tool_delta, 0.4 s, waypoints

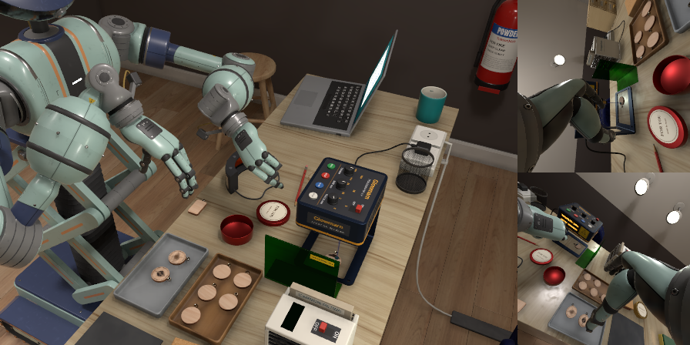R -179 615 735, 0 100 0, 89 0 -45, 96, tips 15 -12 123, 21 106 124, 4 106 125, -13 107 122. L 42 717 861, 68 73 4, -17 10 98, 33, tips 15 -14 124, 15 -79 126, 6 -44 75, -10 -40 66. Camera 862, 0 63 77, 100 0 0

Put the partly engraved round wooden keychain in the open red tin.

R500500500500500500500 L551429565517478530499t500499500i500500500m500500500r499500500
